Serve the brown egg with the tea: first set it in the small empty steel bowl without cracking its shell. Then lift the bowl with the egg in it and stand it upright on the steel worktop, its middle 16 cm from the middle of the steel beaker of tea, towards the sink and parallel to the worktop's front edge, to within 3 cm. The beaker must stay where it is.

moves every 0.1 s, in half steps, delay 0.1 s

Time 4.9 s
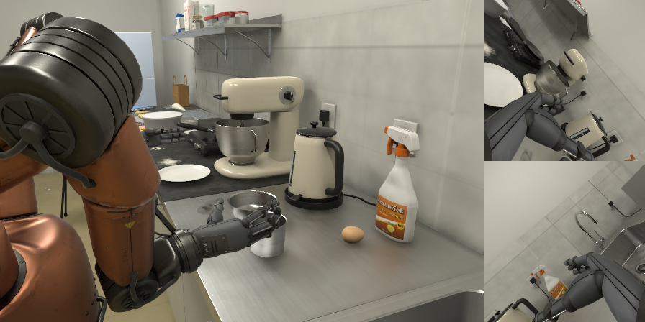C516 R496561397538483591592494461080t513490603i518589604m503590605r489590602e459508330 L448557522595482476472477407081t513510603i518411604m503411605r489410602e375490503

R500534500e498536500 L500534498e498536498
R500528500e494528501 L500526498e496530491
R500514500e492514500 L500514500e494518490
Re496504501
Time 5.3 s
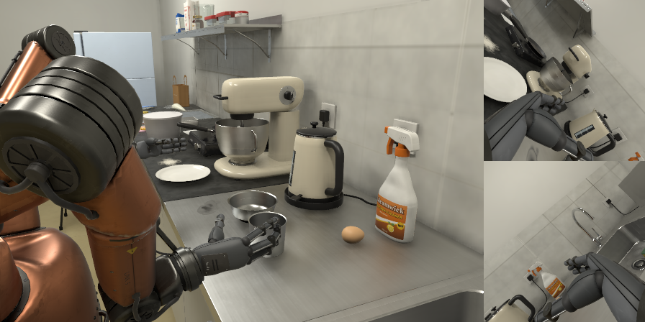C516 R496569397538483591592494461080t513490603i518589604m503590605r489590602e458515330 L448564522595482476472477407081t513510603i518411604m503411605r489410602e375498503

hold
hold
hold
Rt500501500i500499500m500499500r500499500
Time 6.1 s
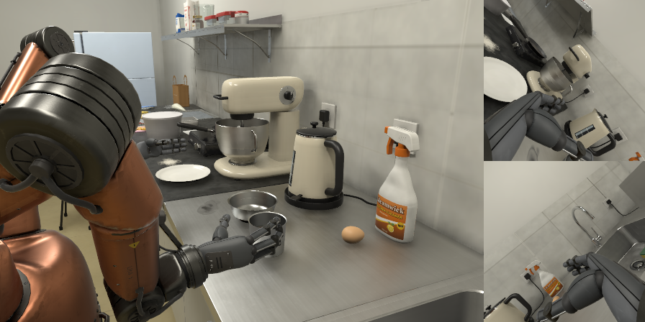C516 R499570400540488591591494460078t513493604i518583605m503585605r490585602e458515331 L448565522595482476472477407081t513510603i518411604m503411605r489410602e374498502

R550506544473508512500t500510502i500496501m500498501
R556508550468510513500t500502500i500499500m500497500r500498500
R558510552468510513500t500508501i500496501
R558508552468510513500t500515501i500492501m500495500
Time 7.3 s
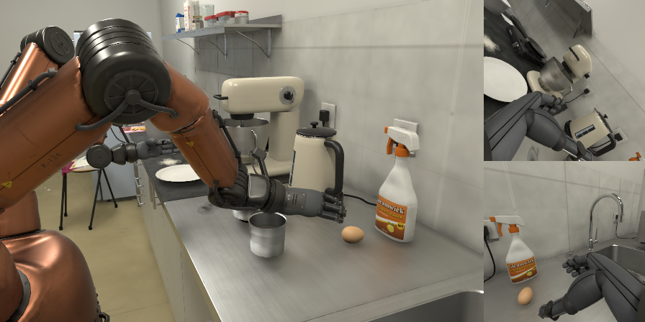C516 R536577432550558564583487447071t513498605i518581605m503581606r490582602e460506365 L449565522595482476472477407081t513510603i518411604m503411605r489410602e374498502

R561524557473510512500
R559538556475508511500
R551550548482506508500
R541554538489504504500
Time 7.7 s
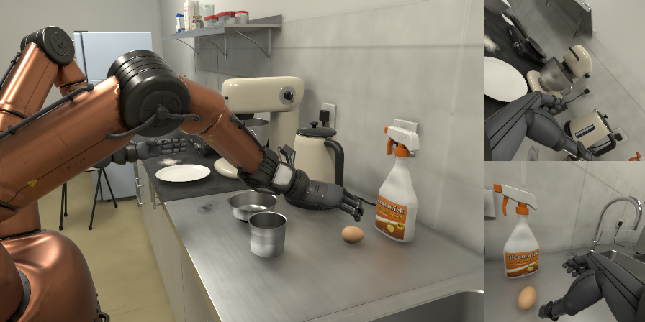C516 R549584444548573549582484445071t513498604i518581605m503581606r490582602e462514384 L449565522595482476472477407081t513510603i518411604m503411605r489410602e374498502

R530546523494502501500
R517532514
R507516506
hold
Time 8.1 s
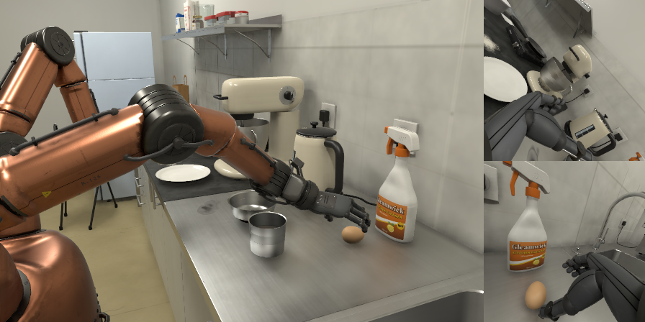C516 R555593449547576545581483444071t513498604i518581605m503581606r490582602e465526392 L449565522595482476472477407081t513510603i518411604m503411605r489410602e374498502

hold
hold
hold
R505510507
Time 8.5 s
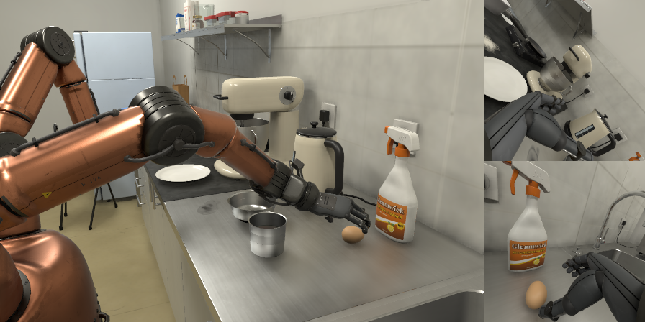C516 R555593449547576545581482444071t513498604i518581605m503581606r490582602e466527393 L448565522595482476472477407081t513510603i518411604m503411605r489410602e374498502

R511522517t500506500i500496500m500496500r500495500
R515532526
R518536529i500496500m500496500r500495500
R519536527t500505500i500496500m500495500r500495500
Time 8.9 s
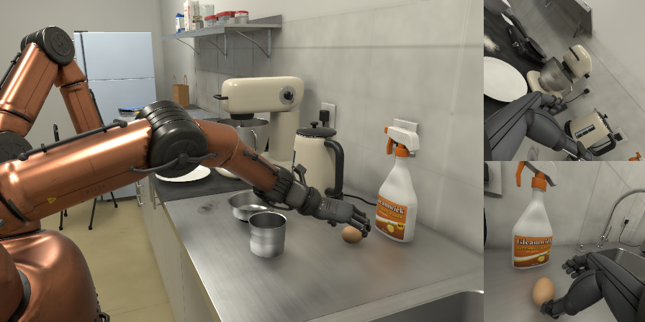C516 R557599453547576545581483444062t513503604i518578605m503578606r490577602e466533396 L449565522595482476472477407081t513510603i518411604m503411605r489410602e374498502

R518534522t500505500i500496500r500495500
R515528516t500505500i500496500m500495500r500495500
R512520511t500505500i500496500m500495500r500495500
R507510506t500504500i500496500m500495500r500495500
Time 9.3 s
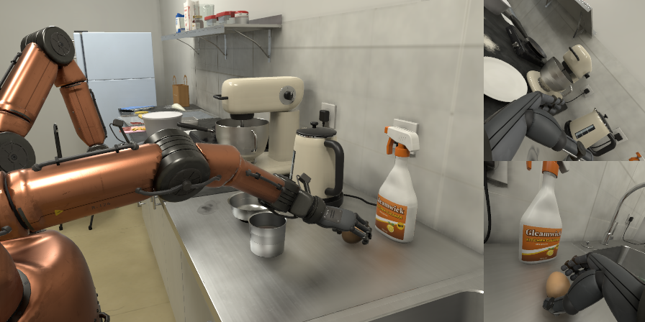C516 R561606457547576545581483444053t513508604i518573605m503573606r490572602e467545401 L449565522595482476472477407081t513510603i518411604m503411605r489410602e374498502

Rt500504500i500495500m500495500r500495500
Rt500504500i500495500m500495500r500495500
Rt500504500i500495500m500495500r500495500
Rt500504500i500498500m500494500r500495500
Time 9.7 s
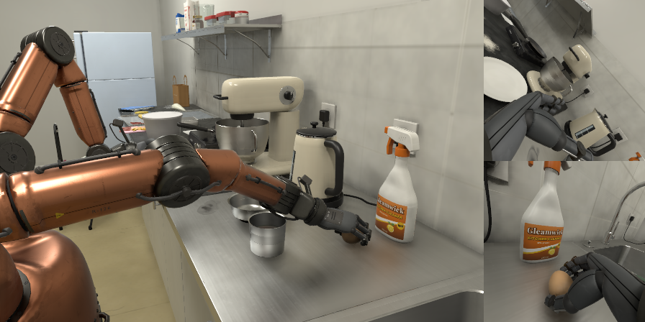C516 R561607458547576545581483444043t513512604i518568605m503567606r490566602e466548402 L448565522595482476472477407081t513510603i518411604m503411605r489410602e374498502

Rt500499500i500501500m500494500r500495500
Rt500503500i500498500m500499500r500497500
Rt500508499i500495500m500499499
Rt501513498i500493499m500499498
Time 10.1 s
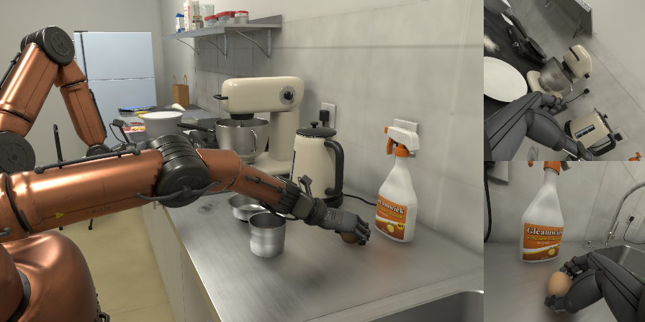C516 R561607458547576545581483444041t513512605i518567606m503564606r490561602e466548402 L448565522595482476472477407081t513510603i518411604m503411605r489410602e374498502

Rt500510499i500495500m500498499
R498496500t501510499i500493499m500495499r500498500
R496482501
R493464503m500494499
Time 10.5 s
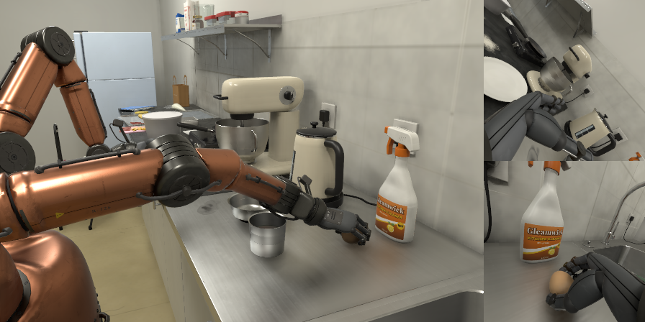C516 R561606458547576545581483444039t512514604i518566606m503565605r490560602e466548402 L449565522595482476472477407081t513510603i518411604m503411605r489410602e374498502

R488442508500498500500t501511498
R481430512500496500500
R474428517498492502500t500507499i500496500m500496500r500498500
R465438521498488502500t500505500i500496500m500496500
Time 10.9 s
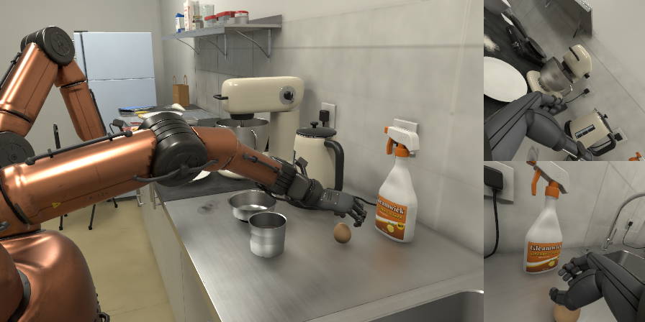C516 R558594460547576546582482446023t514524603i518559605m503560604r490559602e466538400 L449565522595482476472477407081t513510603i518411604m503411605r489410602e374498502

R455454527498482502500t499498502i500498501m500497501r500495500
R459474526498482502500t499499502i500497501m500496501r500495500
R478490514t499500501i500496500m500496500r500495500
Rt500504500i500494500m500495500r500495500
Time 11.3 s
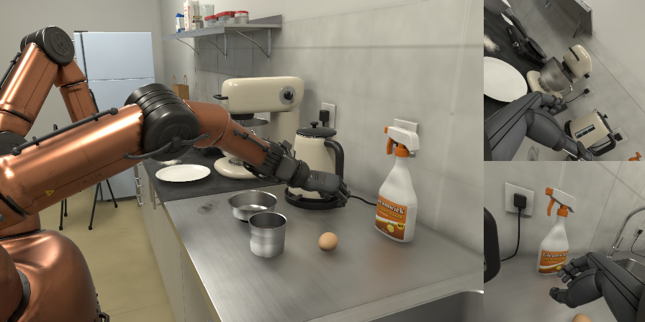C516 R550585465541577549588482455019t513524604i518556606m503556605r490555602e463527398 L448565522595482476472477407081t513510603i518411604m503411605r489410602e374498502

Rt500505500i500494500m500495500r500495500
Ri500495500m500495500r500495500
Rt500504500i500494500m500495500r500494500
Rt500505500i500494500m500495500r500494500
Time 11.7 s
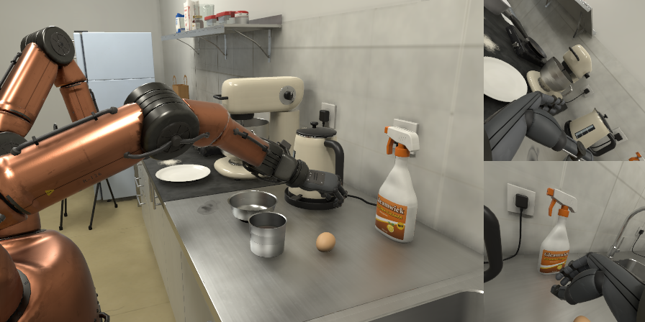C516 R550585465540577550588482456008t513528605i518550606m503550605r490549602e463526398 L449565522595482476472477407081t513510603i518411604m503411605r489410602e374498502

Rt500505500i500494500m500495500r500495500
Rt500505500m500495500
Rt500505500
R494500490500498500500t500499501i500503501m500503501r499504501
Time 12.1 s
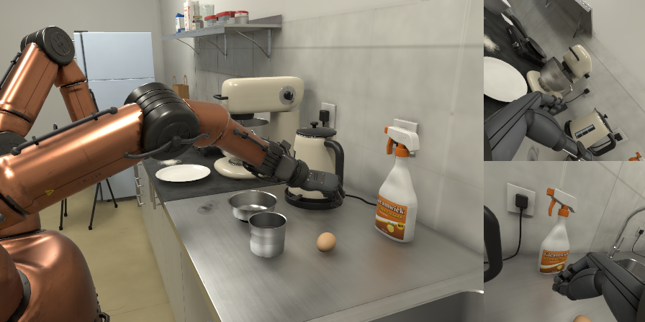C516 R550585465540577550588482456000t513534605i518544606m503543606r490542602e463526398 L448565522595482476472477407081t513510603i518411604m503411605r489410602e374498502

R489502477502496500500t499484502i501517502m500518502r499514502
R487502466502494498500t500476501i500528500m500527501r499528501
R484502462502494498500t500474499i500527499m500527499r500529499
R483504459502494498500t500480498i499518497m500516498r501520498
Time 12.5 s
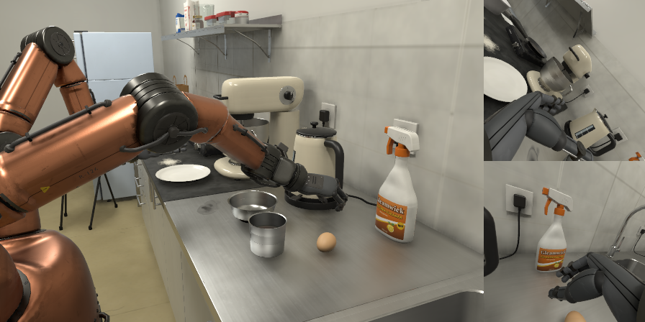C516 R547586460539576552589482459031t512518607i518562608m503563607r488561604e463522394 L448565522595482476472477407081t513510603i518411604m503411605r489410602e374498502

R483504459504494501500i500509498m500509498r501510498
R483504459504492501500i500504499
R483502459504492499500
R484504460502494498500
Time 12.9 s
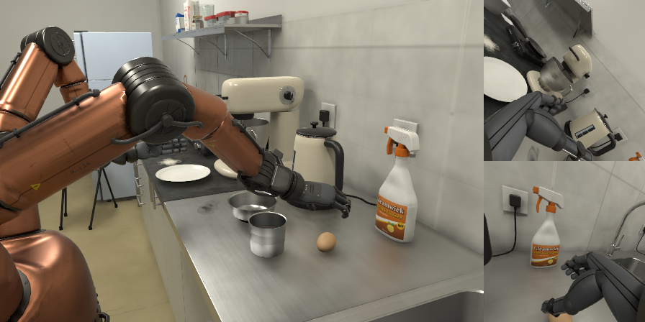C516 R543587452537574556591483463059t512503605i518575606m503575605r489576602e463517385 L448565522595482476472477407081t513510603i518411604m503411605r489410602e374498502

R484504462502494500500
R484506464502492500500
R484508464504494499500
R487516468504494499500
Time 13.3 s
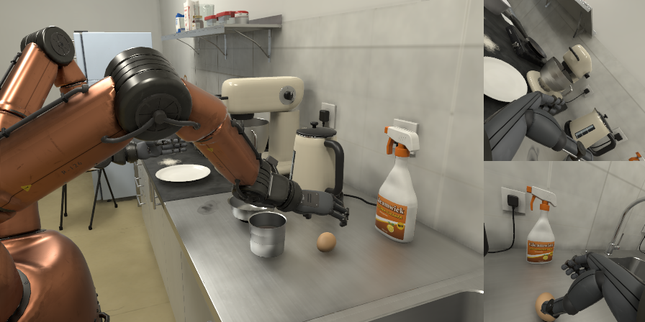C516 R540588444535573558593483467060t512503605i518576605m503576605r489576602e464513376 L448565522595482476472477407081t513510603i518411604m503411605r489410602e374498502

R491522475502494500500
R497526487500496500500
R498526498
R500518502
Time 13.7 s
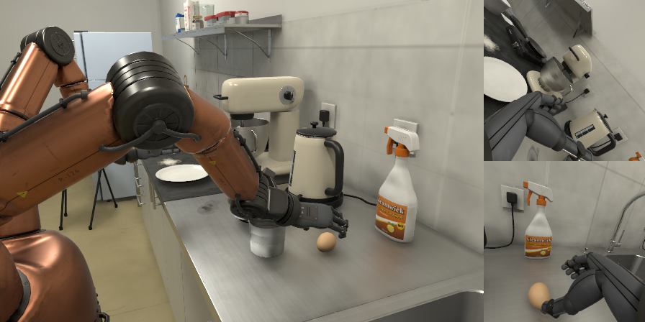C516 R539592439533572561594483470060t512503605i518576605m503576605r489576602e466515370 L448565522595482476472477407081t513510603i518411604m503411605r489410602e374498502

hold
hold
hold
hold
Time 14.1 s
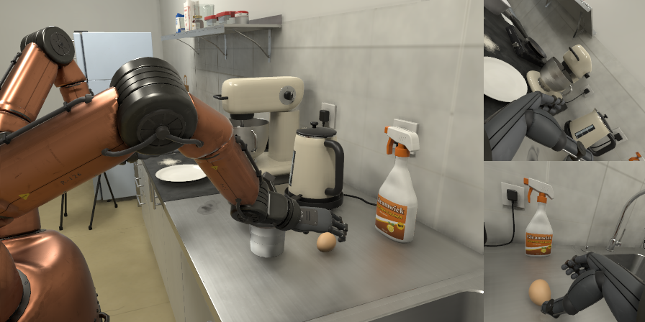C516 R539594439533572561594483470060t512503605i518576605m503576605r489576602e466517371 L448565522595482476472477407081t513510603i518411604m503411605r489410602e374498502

R504510509
R510520519
R515530526
R516532530t500504500i500496500m500495500r500495500
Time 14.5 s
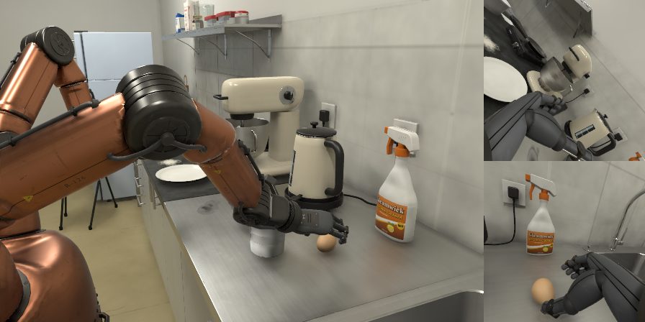C516 R540597442533572561594483470060t512503605i518576605m503576605r489576602e467519373 L448565522595482476472477407081t513510603i518411604m503411605r489410602e374498502

R514534528
R513532523i500496500m500495500r500495500
R510526519t500504500i500495500m500495500r500495500
R507518516i500495500m500495500r500495500
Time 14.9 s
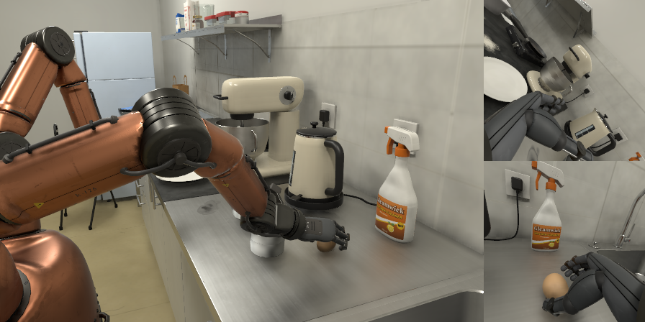C516 R543604448533572561594483470052t512506605i518572605m503571605r489571602e470527378 L449565522595482476472477407081t513510603i518411604m503411605r489410602e374498502

R504510509t500503500i500495500m500495500r500495500
Rt500503500i500495500m500495500r500495500
Rt500504500i500495500m500495500r500495500
Rt500504500i500495500m500495500r500495500
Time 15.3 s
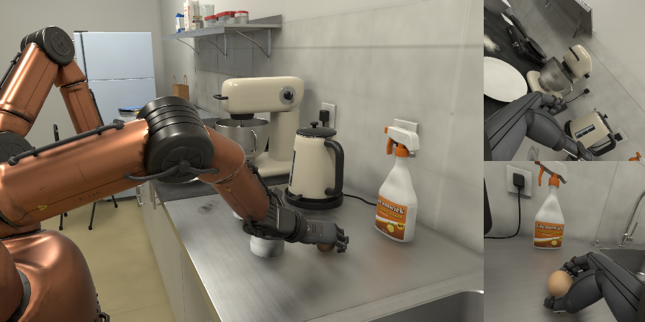C516 R544606450533572561594483470042t512510605i518565605m503564605r489565602e471530381 L448565522595482476472477407081t513510603i518411604m503411605r489410602e374498502

Rt500504500i500495500m500495500r500495500
Rt500505500i500494500m500495500r500495500
Rt500502500i500499500m501500500r500495500
Rt501507499i500498499m500500499
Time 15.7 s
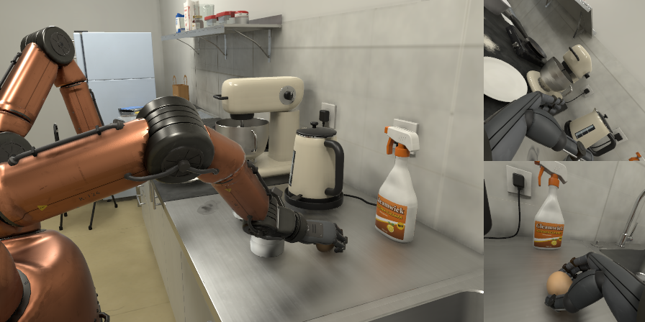C516 R544606449533572561594483470036t512512605i518561606m503560606r489559602e471530381 L448565522595482476472477407081t513510603i518411604m503411605r489410602e374498502

Rt501511498i500496499m500499499
Rt501512498i499494499m500497499
R500496500t501512498i499492498m500495499r500498500
R498480502i499491498m500494499
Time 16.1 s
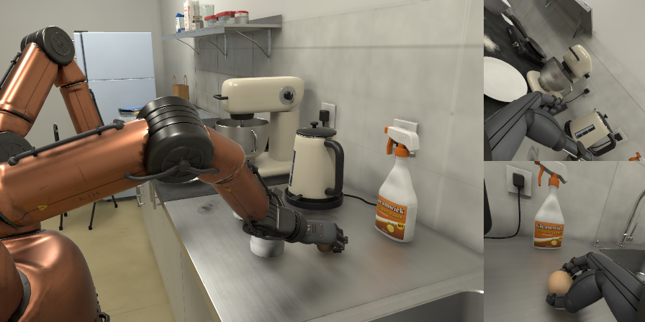C516 R544606449533572561594483470034t513515604i518562605m503562605r490556602e471530381 L449565522595482476472477407081t513510603i518411604m503411605r489410602e374498502

R495460505
R489438512500498500500i500492499
R483424519500496500500
R475426529498492500500
